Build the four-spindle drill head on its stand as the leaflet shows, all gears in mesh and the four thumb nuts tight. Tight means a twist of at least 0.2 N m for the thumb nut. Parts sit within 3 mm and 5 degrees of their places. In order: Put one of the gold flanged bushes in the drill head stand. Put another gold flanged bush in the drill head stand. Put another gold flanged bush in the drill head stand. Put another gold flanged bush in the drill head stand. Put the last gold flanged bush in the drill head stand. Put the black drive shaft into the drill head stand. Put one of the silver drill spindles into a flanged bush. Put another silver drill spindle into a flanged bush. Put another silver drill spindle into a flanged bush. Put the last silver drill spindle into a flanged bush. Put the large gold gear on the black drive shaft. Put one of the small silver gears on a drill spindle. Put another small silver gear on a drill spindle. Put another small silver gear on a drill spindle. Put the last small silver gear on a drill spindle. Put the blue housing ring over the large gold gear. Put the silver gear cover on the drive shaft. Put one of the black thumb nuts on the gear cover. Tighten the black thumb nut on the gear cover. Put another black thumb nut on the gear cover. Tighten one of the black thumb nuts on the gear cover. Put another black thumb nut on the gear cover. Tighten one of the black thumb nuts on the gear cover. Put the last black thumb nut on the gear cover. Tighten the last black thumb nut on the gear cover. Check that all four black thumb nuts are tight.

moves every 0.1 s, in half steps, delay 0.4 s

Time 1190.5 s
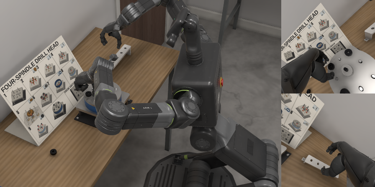C543 R462804655500600499411500546059t515510624i524584625m506584625r490540566l478539560e530767708 L440815584500600500586500449028t515482624i515424625m507457575r490459566l479461560e474758492

hold
hold
hold
hold
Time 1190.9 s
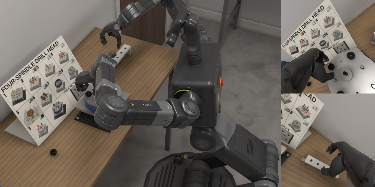C543 R462804655499600499411500546059t515510624i524584625m506584625r490540566l478539560e530767708 L440814584500600500592500461028t515483624i515423625m507457575r490459566l479461560e473756495

L503498497
hold
hold
L502498499
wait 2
Lt500503501i500496501m499500503
Lt500511502i502487502m499497519
Lt500521501i505479501m498476541
Lt500524499i507480499m499453544
Lt500519497i507484497m500442529
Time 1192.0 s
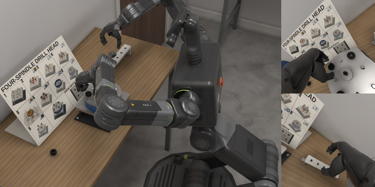C543 R462804655500600499411500546059t515510624i524584625m506584625r490540566l478539560e530767708 L440814584500600500592500461028t515483624i515423625m507457575r490459566l479461560e473756495

Lm502464510
Lm502480501
Lm501493499
Lt500498501i500503501m500502500
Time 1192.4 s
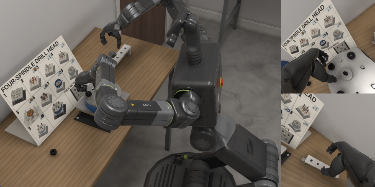C543 R462804655500600499411500546059t515510624i524584625m506584625r490540566l478539560e530767708 L440814584500600500592500461069t515503625i520402627m504435616r490459566l479461560e473756495

L502500499t500492502i500508501m500510500
Lt500488502i500512501m500512500
L502502499t500486501m500511500
L504504499i500504498m500511500
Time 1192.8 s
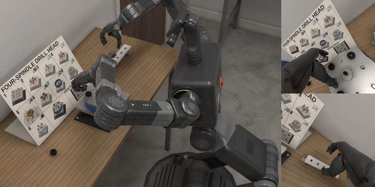C543 R462804655500600499411500546059t515510624i524584625m506584625r490540566l478539560e530767708 L440814584500600500592500461096t515513623i524395624m506395626r490459566l479461560e473756495

L504506499i500506499m500512500
L502506499t500497499i500510500m500512500
L502506499t500492500i500512500m500512500
L502506499t500490500i500511500m500505500
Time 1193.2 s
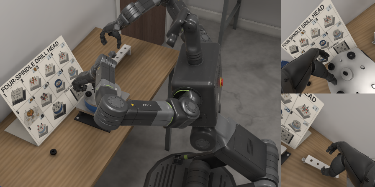C543 R462804655500600499411500546059t515510624i524584625m506584625r490540566l478539560e530767708 L440815584500600500592500461079t514501626i524408627m506407626r490459566l479461560e473756495

L503504500i500511500m500505500
L500506500t501491500i500505500
Lt501490500i500504500
Lt501489500
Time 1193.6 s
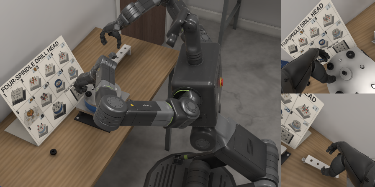C543 R462804655500600499411500546059t515510624i524584625m506584625r490540566l478539560e530767708 L440816584500600500592500461059t515494625i524417626m506422626r490459566l479461560e473757495

Lt501496500i500506500m500506500
Lt501495500i500506500
Lt501494500i500506500m500506500
Lt501494500i500506500m500506500
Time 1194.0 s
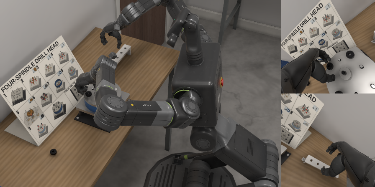C543 R462804655499600499411500546059t515510624i524584625m506584625r490540566l478539560e530767708 L440817584500600500592500461049t514490625i524426626m506427626r490459566l479461560e473757496

Lt500494500i500506500m500506500
Lt500493500i500506500m500506500
Lt500493499i500502499m500501499
Lt500493499
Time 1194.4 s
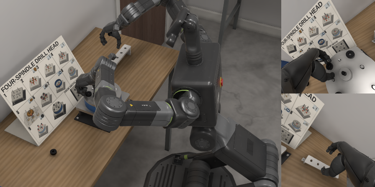C543 R462804655500600499411500546059t515510624i524584625m506584625r490540566l478539560e530767708 L440818584500600500592500461035t515483625i524433626m506433626r490459566l478461560e472757496

Lt500498499i500502499m500502499
Lt501487497i498510498m500510497r500500499l500500499
Lt503473490i497517494m499517493r500500497l501500497
Lt504462483i496523491m499521489
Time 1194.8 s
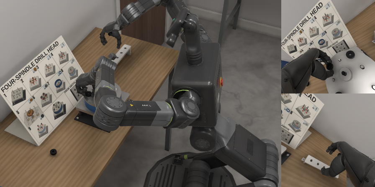C543 R462804655500600499411500546059t515510624i524584625m506584625r490540566l478539560e530767708 L440817584500600500592500461022t515474625i524438626m506437626r490459566l479461560e473757495

Li496521491m499520490r500500497l501499497
Lr500500497l501500497
hold
Lt505463483r500500497l500500498
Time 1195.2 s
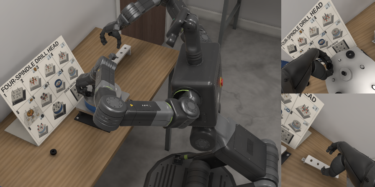C543 R462804655500600499411500546059t515510624i524584625m506584625r490540566l478539560e530767708 L440818584500600500592500461018t515472624i524439625m506439625r490459564l479461558e473757495

hold
Lr499500497l500500498
hold
Lr500499498l500499498
hold
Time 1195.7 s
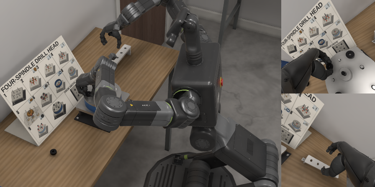C543 R462804655500600499411500546059t515510624i524584625m506584625r490540566l478539560e530767708 L440818584500600500592500461018t515471624i522439625m507438626r491459560l479461554e473757495

L503498497500502500500
L503498497500510500500r499499499l500499499
L503498497500516500500
L503498497500520500500e505504488
L503498497500520500500r500499499l500499500
L503498497500520500500
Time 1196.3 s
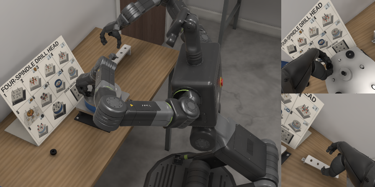C543 R462804655500600499411500546059t515510624i524584625m506584625r490540566l478539560e530767708 L440818584500600500592500460018t515471624i522439625m507438626r490459557l479460552e473757495

L503498497500520500500
L503498497500520500500
L503498497500520500500
L502498496500520500500
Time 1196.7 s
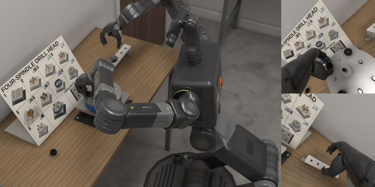C543 R462804655500600499411500546059t515510624i524584625m506584625r490540566l478539560e530767708 L440818584499600500585500448018t516471624i522438626m507439625r490458556l478459551e473759493

L502498496500520500500t502464483i498522491
L502498496500520500500
L502498499500518500500
L502498499500518500500
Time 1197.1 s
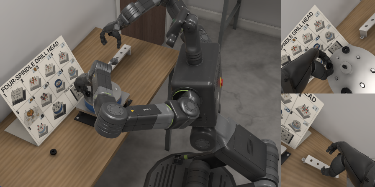C543 R462804655500600499411500546059t515510624i524584625m506584625r490540566l478539560e530767708 L440818584499600500577500436018t516471624i522438626m507439625r490457556l478458551e474761490

L503498497500520500500
L503498497500520500500
L503498497500520500500e502504493
L503498497500520500500
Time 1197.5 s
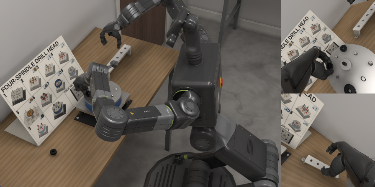C543 R462804655499600499411500546059t515510624i524584625m506584625r490540566l478539560e530767708 L440818584499600500568500426018t516471624i522438626m507439625r490457556l478458551e474763489

L503498497500520500500t501464484
L503498497500518500500
L502498499500518500500
L503498497499520498500
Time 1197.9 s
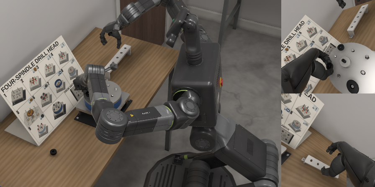C543 R462804655500600499411500546059t515510624i524584625m506584625r490540566l478539560e530767708 L440818584499600500557500418018t516471624i522438626m507439625r490457556l478458551e474765487

L503498497499520498500
L502498496500520500500
L502498496500520500500
L503498497500518500500
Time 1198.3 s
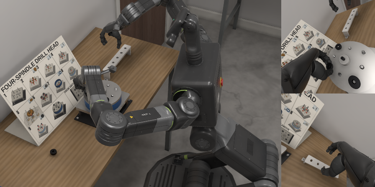C543 R462804655500600499411500546059t515510624i524584625m506584625r490540566l478539560e530767708 L440818584499600500545500411018t515471624i522438626m507438626r490457556l478458551e473767487

L503498497500518500500
L502498496500520500500
L502498496500520500500
L502498496500520500500e494504508
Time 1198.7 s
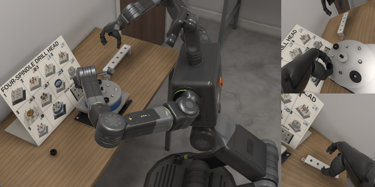C543 R462804655500600499411500546059t515510624i524584625m506584625r490540566l478539560e530767708 L440818584499600500531500405018t514471624i522438626m507438626r490457556l478458551e472769487

L500498497500520500500
L500498497499520498500
L500498497499518498500
L500498497500518500500
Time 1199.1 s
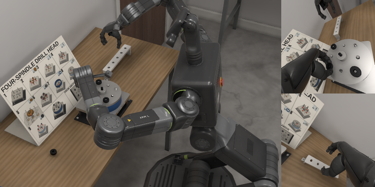C543 R462804655500600499411500546059t515510624i524584625m506584625r490540566l478539560e530767708 L440818584499600500518501402018t514471624i522438626m507438626r490457556l478458551e471772487

L500498497500520500500
L500498497500520500500
L500498497498520501500
L500498497498518501500i498521492m498521489
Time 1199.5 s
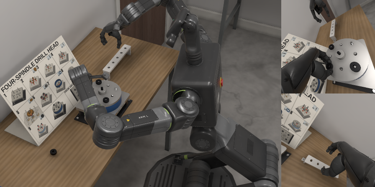C543 R462804655499600499411500546059t515510624i524584625m506584625r490540566l478539560e530767708 L440818584500600500504500400018t514471624i522438626m507438626r490457556l478458551e470773489

L500498497500518500500
L500498497500520500500
L502498496500516500500t505463484i497518493m495523488
hold
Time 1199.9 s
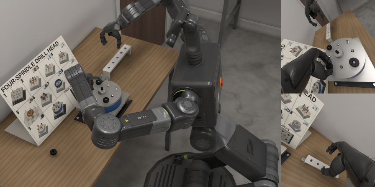C543 R462804655499600499411500546059t515510624i524584625m506584625r490540566l478539560e530767708 L440818584500600500490500400018t514471624i522438626m507438626r490457556l478458551e469775490

L500498497500502500500
Lt506464484i495516494m500520490
hold
hold
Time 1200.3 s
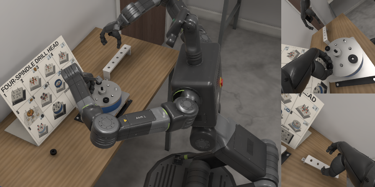C543 R462804655500600499411500546059t515510624i524584625m506584625r490540566l478539560e530767708 L440818584500600501479501402017t513471624i526440626m507438626r490457556l478458551e467777492

L505498496t506464483m494524486
hold
Lt507464483i494517493m496523487
Lt508464484m501519491
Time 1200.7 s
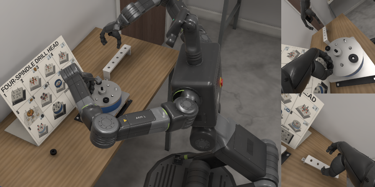C543 R462804655500600499411500546059t515510624i524584625m506584625r490540566l478539560e530767708 L440818584500600501478501402017t514471624i527440626m511438626r490457556l478458551e467777493

Lt505478492i497511496m502511495
Lt500496499i500503499m500501500
Lt498501500i500501500m498499500
Lt498502500i499500500m499498500
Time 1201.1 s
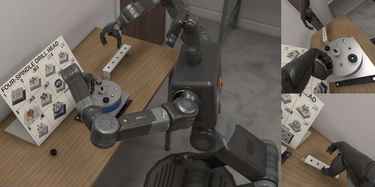C543 R462804655499600499411500546059t515510624i524584625m506584625r490540566l478539560e530767708 L440818584500600501478501402015t514470624i526439626m503441624r490457556l478458551e467777492

Lt499502500i500499500m500497500
Lt500502500i500498500m500497500
Lt500506500i500491499m500492500r500501502l500501502
Lt501506500i498490499m501491500r500501504l500501503
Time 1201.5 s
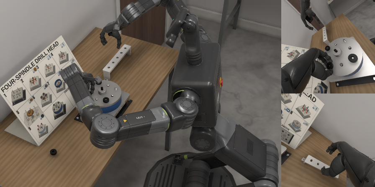C543 R462804655500600499411500546059t515510624i524584625m506584625r490540566l478539560e530767708 L440818584500600501478501402020t514472624i527437626m504438625r490457556l478458551e467777492

Li498493499m502494500l501502506
Lt502501500r500501506l500501504
Li499500500l500500503
Lr500501505l500500502
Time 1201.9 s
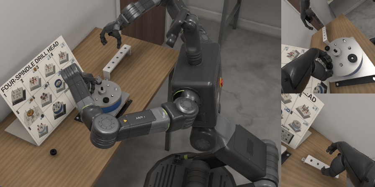C543 R462804655500600499411500546059t515510624i524584625m506584625r490540566l478539560e530767708 L440818584500600500478500402030t513476624i526432626m504432625r490458557l478459552e467777492

Lr500500502
Lr500500502
Lm501500500l501500501
hold
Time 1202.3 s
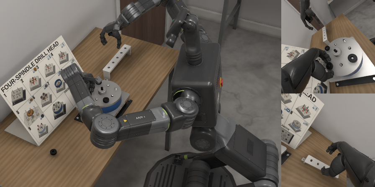C543 R462804655500600499411500546059t515510624i524584625m506584625r490540566l478539560e530767708 L440818584500600500478500402036t515479624i524427625m506428626r490459564l478460557e467777492

L503498500498496501500
L503498500498488501500l500501501e505488496
L502496499500482500500e509486489
L503496497500476500500
L504498499500470500500
L502500499500466500500
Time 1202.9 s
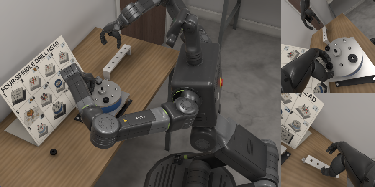C543 R462804655500600499411500546059t515510624i524584625m506584625r490540566l478539560e530767708 L440818584500600500479500402036t515479624i524428625m507428626r490459566l479460559e467777492

L499498498500464500500
L502498499501464502500
L503498500501464502500e512478490
Re497506500 L502496499500464500500e510474494
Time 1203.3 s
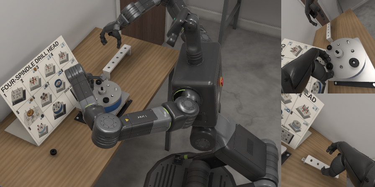C543 R462804655499600499411500546059t515510624i524584625m506584625r490540566l478539560e530767708 L440818584500600500496500400036t515479624i524428625m507428626r490459566l479461560e469774490

L502496499500464500500e510474499
L502500499500466500500
L501496502501466502500
L503496500500464500500
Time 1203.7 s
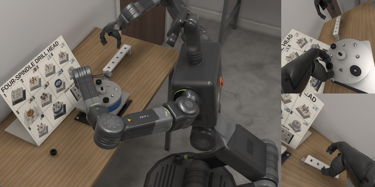C543 R462804655500600499411500546059t515510624i524584625m506584625r490540566l478539560e530767708 L440818584500600500522500402036t515479624i524428625m507428626r490459566l479461560e472771487

L504498499500464500500
L502498499498464501500
L502498499498464501500
L501498502500464500500e502474517
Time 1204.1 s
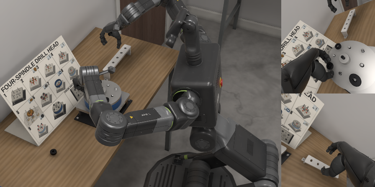C543 R462804655500600499411500546059t515510624i524584625m506584625r490540566l478539560e529768708 L440818584500600500546500411036t515479624i524428625m507428625r490459566l479461560e474766487

L503498500500464500500
L503498500500464500500
L503498500500464500500
L502498499500466500500
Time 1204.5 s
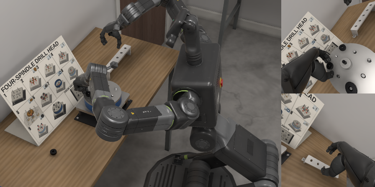C543 R462804655500600499411500546059t515510624i524584625m506584625r490540566l478539560e529768708 L440818584499600499567500426036t515479624i524428625m507428625r490459566l479461560e474762489

L502498499500470500500
L502498499500476500500
L503498500498482501500
L503498500498490501500
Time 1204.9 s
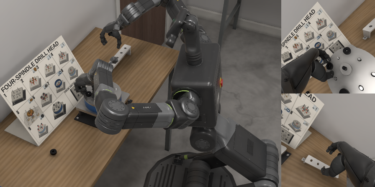C543 R462804655500600499411500546059t515510624i524584625m506584625r490540566l478539560e529768708 L440818584500600500584500446036t515479624i524428625m507428625r490459566l479461560e474758493

L503498500500496500500
L502498499
hold
hold
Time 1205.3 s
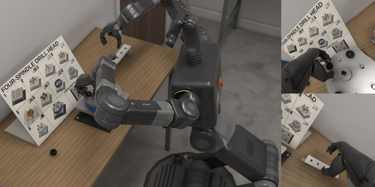C543 R462804655500600499411500546059t515510624i524584625m506584625r490540566l478539560e529768708 L440818584500600499593500463036t515479624i524428625m507428625r490459566l479461560e473755496

Lt500497500i500504500m500505500
Lt500496500i500505500
Lm500506500
Lt500497500i500505500m500506500
Lt500497500i500505500m500506500
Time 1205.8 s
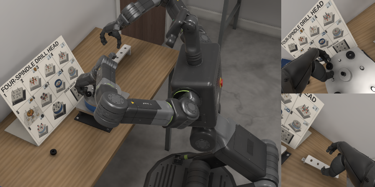C543 R462804655500600499411500546059t515510624i524584625m506584625r490540566l478539560e529768708 L440818584500600499593500464036t515478624i524428625m507428625r490459566l479461560e473755497

Li500505500m500506499
Lt500497500i500505500m500500499
Lt500501500i500505500
Lt500496499i499502499m499504498
